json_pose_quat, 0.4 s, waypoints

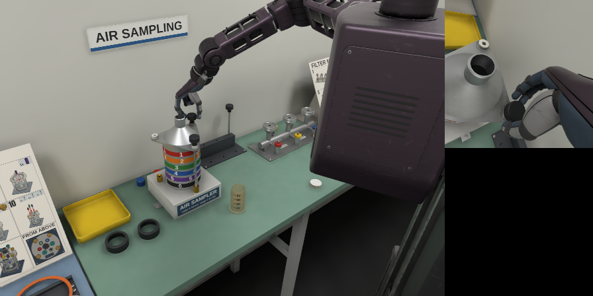R 540 -266 1028, -18 -3 -98, 97 16 -18, 33, tips 13 16 105, 20 62 105, 5 62 105, -8 34 54, -18 33 49. Base. Camera 47 478 1487, 39 -75 -54, -88 -47 1
{"arm": {"position": [0.540, -0.266, 1.028], "rotation": [0.059, -0.643, -0.760, 0.070], "gripper": 0.033, "thumb": [0.013, 0.016, 0.105], "index": [0.020, 0.062, 0.105], "middle": [0.005, 0.062, 0.105], "ring": [-0.008, 0.034, 0.054], "little": [-0.018, 0.033, 0.049]}, "base": [0.000, 0.000, 0.000]}

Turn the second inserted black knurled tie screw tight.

{"arm": {"position": [0.540, -0.267, 1.028], "rotation": [0.027, -0.321, -0.943, 0.085], "gripper": 0.032, "thumb": [0.013, 0.018, 0.105], "index": [0.020, 0.061, 0.105], "ring": [-0.008, 0.034, 0.056], "little": [-0.017, 0.033, 0.049]}}
